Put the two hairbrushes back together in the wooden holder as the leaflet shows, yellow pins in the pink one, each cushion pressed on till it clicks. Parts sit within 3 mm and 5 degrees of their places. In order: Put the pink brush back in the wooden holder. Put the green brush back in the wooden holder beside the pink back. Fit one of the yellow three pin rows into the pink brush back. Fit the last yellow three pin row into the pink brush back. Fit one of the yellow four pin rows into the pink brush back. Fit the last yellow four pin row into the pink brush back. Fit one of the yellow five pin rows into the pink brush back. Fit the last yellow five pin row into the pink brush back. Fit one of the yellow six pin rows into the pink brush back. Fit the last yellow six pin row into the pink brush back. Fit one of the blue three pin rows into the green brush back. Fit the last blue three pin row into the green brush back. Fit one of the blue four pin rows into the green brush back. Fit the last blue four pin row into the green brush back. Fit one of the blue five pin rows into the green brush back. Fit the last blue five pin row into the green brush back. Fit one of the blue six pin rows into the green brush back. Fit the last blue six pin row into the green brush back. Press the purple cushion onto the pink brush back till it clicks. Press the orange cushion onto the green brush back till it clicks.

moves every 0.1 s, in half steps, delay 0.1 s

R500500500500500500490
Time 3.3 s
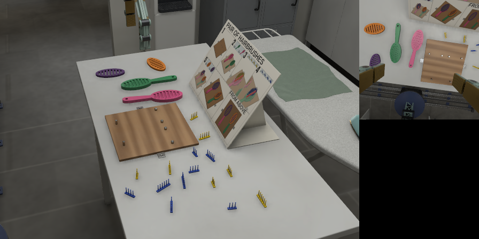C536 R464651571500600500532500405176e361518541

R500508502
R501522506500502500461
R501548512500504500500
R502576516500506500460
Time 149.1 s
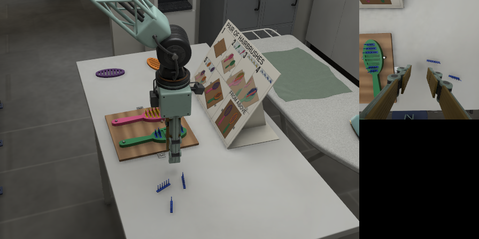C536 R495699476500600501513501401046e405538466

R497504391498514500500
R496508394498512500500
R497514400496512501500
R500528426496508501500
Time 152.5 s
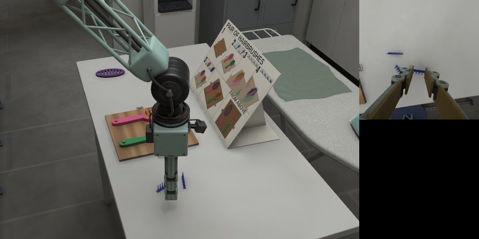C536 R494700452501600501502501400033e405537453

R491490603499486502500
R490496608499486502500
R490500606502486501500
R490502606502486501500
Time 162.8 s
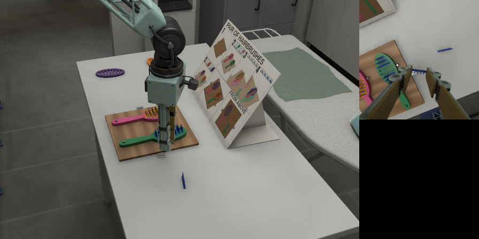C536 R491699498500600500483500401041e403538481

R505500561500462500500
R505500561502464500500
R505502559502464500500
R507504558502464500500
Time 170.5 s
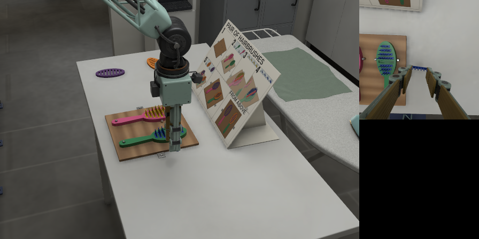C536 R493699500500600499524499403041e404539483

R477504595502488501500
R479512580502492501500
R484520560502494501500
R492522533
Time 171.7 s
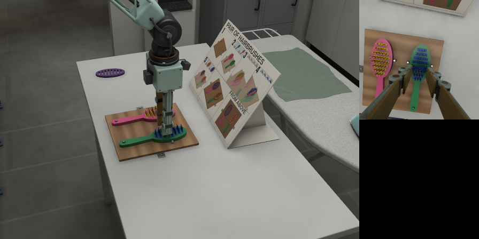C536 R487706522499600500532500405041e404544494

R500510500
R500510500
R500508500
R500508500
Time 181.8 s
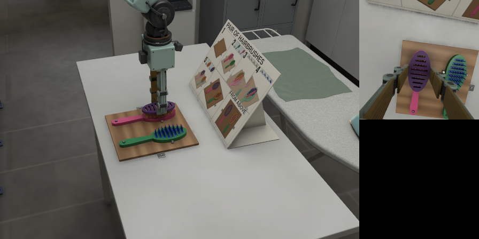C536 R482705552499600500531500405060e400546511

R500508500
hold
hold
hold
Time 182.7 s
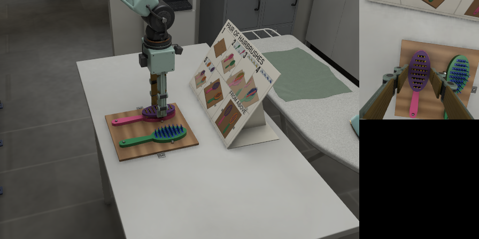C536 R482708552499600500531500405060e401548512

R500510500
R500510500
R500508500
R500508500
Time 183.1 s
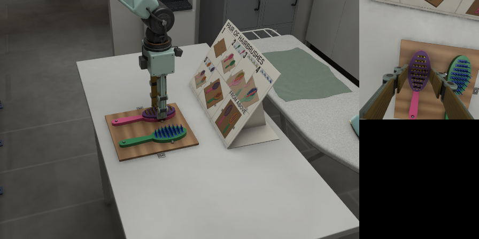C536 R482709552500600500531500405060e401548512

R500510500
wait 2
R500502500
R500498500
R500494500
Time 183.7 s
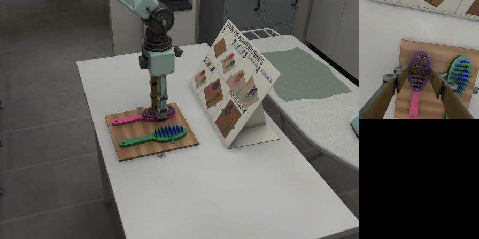C536 R482709552500600500531500405060e401548512

R500492500
hold
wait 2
R500502500
R500506500
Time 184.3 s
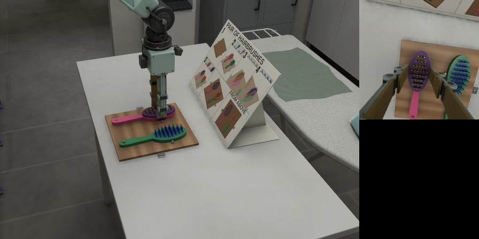C536 R482708552500600500531500405060e401548512

R500506500
hold
R500502500
hold
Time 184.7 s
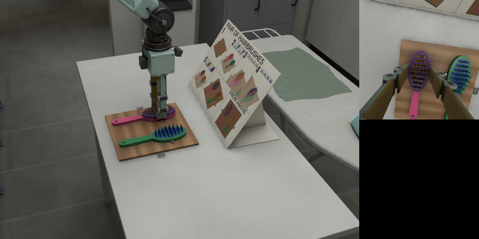C536 R482709552500600500531500405060e401548512

hold
R500502500500500500515
R500502500500500500511
hold
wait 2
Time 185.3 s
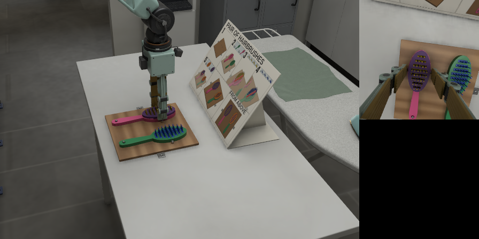C536 R482709552500600500531500405072e401549512

hold
R500486500
R499470504
R498454523500506500500
R497450546500514500500
R495466569500522500500
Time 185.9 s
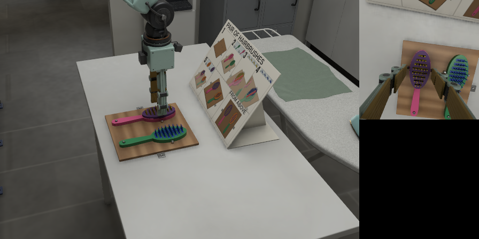C536 R481702555500600500528500404072e398545513

R495484586500530500500
R495500592500536500500
R493502595500538500500
R493500593500536500500
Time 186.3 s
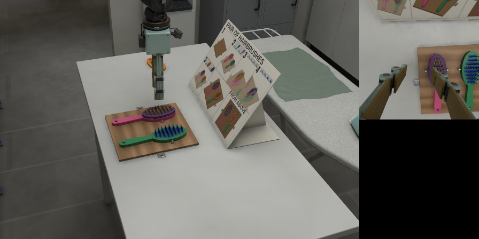C536 R480699572500600499505499400072e396550523

R493502593502536500503
R495504592502536500500
R495500592502536500500
R495502592504534499500
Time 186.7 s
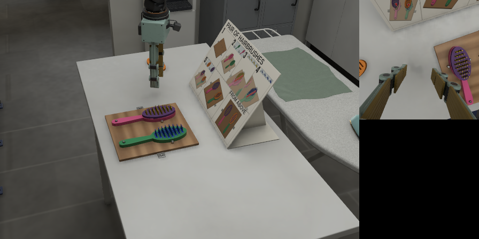C536 R479699592499600499478499402075e395558535

R493502593504536499500
R493502593503536497500
R495502592502536500500
R495500592502534500500
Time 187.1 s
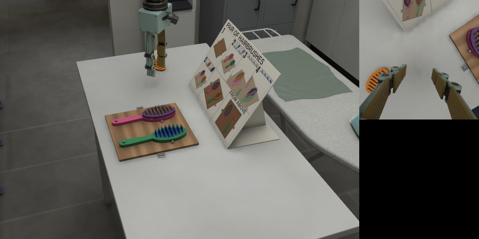C536 R477699612499600499453499412075e394568546

R495502592504534499500
R493504593503536497500
R495502592503536497500
R495508592502536500500
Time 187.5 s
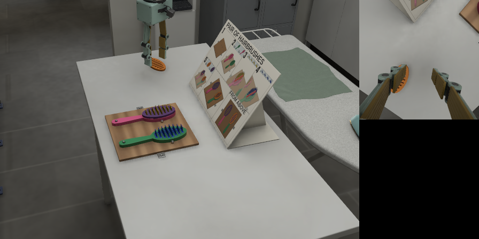C536 R475699631500600499431499428075e393581557

R495516586502532500500
R496532567502522500500
R497542546503510497500
R500540525
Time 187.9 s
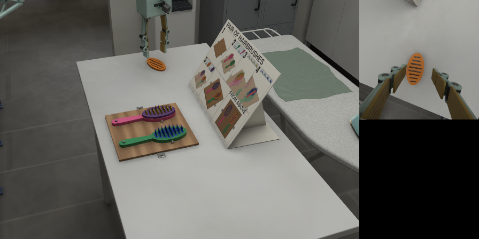C536 R474703647499600499418499443075e393599566

R500526508504500499500
R504512499
hold
hold
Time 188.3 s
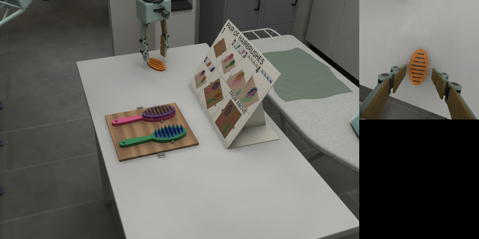C536 R474708649500600500417500444075e394600566

R500500500
R500504500
R502510500
R504518499
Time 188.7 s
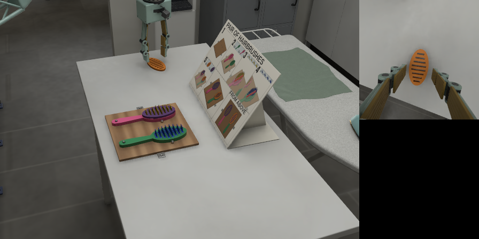C536 R474708649500600500417500444075e394600566

R506528499
R504532499
R502526500
R500516500
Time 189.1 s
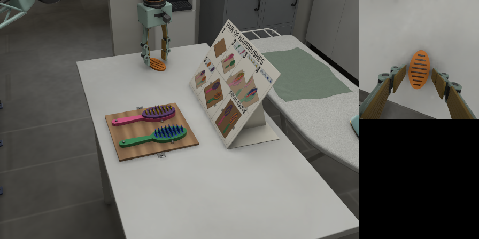C536 R475714649500600500417500444075e395604566

hold
hold
hold
R500500500500500500460
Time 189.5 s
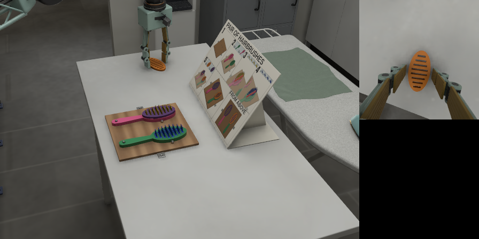C536 R475715649500600500417500444075e395604567

R500502500500500500460
R500500500500500500460
R500500500500500500460
R500500500500500500490
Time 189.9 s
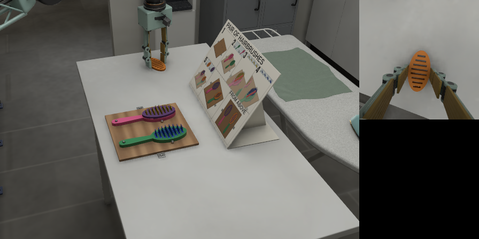C536 R475715649500600500417500444061e395604567

R500500500500500500490
R500500500500500500490
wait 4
R500486500
R500466498
R500436492
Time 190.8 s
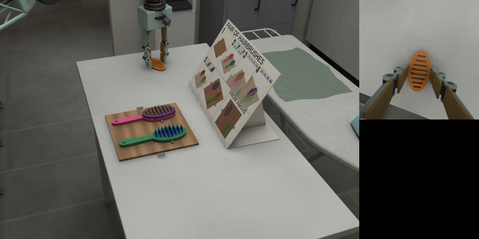C536 R475714649500600500417500444060e394602566

R503420479500498500500
R507434445498488500500
R511462413499476502500
R512488394499468502500
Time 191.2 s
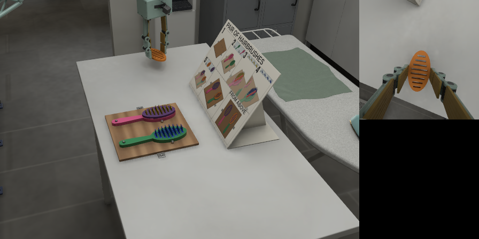C536 R476700641501600500421501439060e393585559

R513494389499466502500
R514496391498466500500
R513498389498468500500
R513498389496468501500
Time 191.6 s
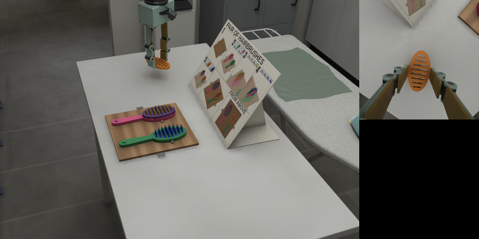C536 R479699618501600502439502421060e395568545

R514498391497466503500
R514498391497466503500
R513498389496468501500
R513500389498468500500
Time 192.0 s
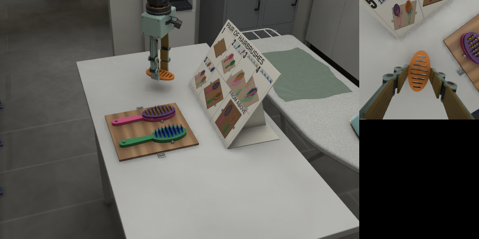C536 R482699594500600502461501408060e397558532

R513498389496466501500
R515498389496466501500
R514498391496468501500
R514500391498468500500
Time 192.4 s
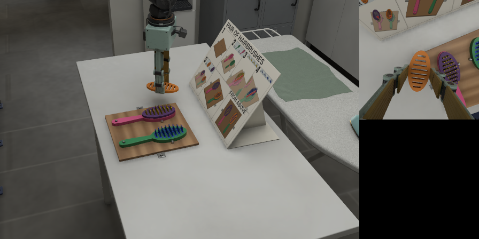C536 R485699571500600501485501401060e399550519

R514498391498466500500
R513500389496466501500
R514500391496468501500
R512500394496468501500
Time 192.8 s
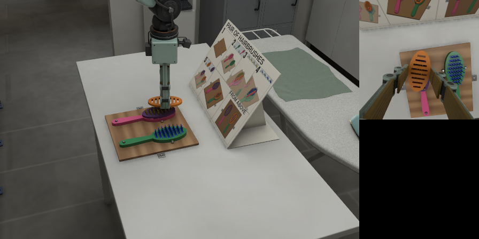C536 R488699548500600501510501401060e401545505

R513502398498470500500
R511504413498476500500
R509510432498482500500
R504516458
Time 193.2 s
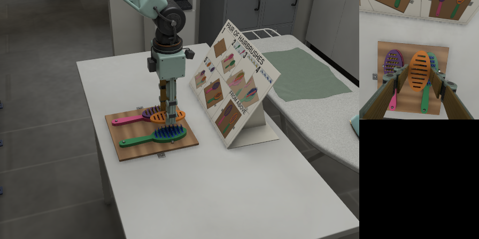C536 R491700527499600502530502405060e403543495

R501518479
R501510496
hold
hold
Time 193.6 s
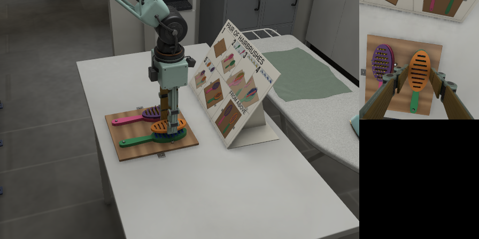C536 R491703523499600501532501405060e405544494

hold
R500504500
R500506498
R500508500
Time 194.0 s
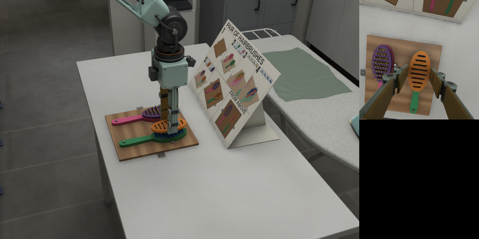C536 R491703523499600500532501405060e405544494

R500508500
R500512500
R500514500
hold
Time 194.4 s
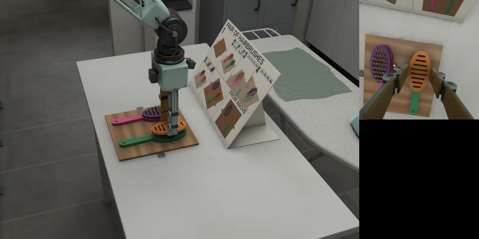C536 R491705523499600500532501405060e406545494

hold
hold
hold
R500508500
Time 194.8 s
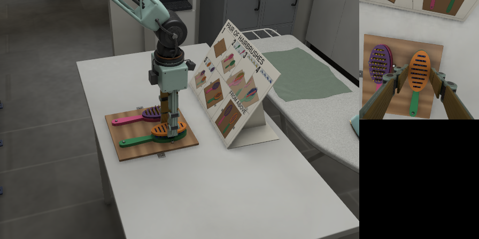C536 R491706523499600500532501405060e406546495

R500514500
R500516500
R500510500
R500508500
